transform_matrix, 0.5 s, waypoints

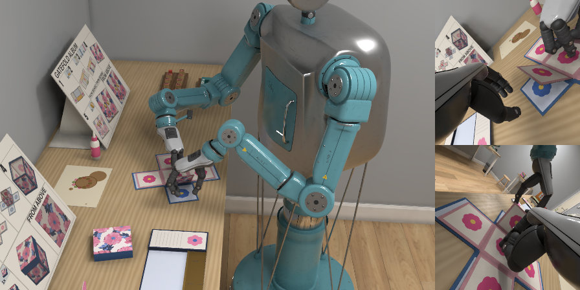R 424 -70 15, 3 22 -97, 11 97 22, 0, tips 21 44 80, 17 47 124, 6 44 75. L 444 80 55, 8 2 -100, -96 27 -7, 33, tips 15 -23 124, 21 -71 125, 4 -71 125. Base. Camera 857 1322 1040, -32 -78 -54, -93 36 3
right matrix: -0.993 0.113 0.029 0.424 0.117 0.968 0.222 -0.070 -0.003 0.224 -0.975 0.015; gripper: 0.000; thumb: 0.021 0.044 0.080; index: 0.017 0.047 0.124; middle: 0.006 0.044 0.075
left matrix: -0.270 -0.959 0.082 0.444 -0.962 0.272 0.025 0.080 -0.046 -0.072 -0.996 0.055; gripper: 0.033; thumb: 0.015 -0.023 0.124; index: 0.021 -0.071 0.125; middle: 0.004 -0.071 0.125
base: 0.000 0.000 0.000

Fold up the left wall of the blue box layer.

right matrix: -0.993 0.114 0.026 0.424 0.117 0.970 0.213 -0.071 -0.001 0.215 -0.977 0.008; thumb: 0.022 0.044 0.081; index: 0.016 0.051 0.125; middle: 0.006 0.043 0.075
left matrix: -0.126 -0.991 0.038 0.444 -0.987 0.129 0.096 0.081 -0.100 -0.025 -0.995 0.050; index: 0.021 -0.070 0.125
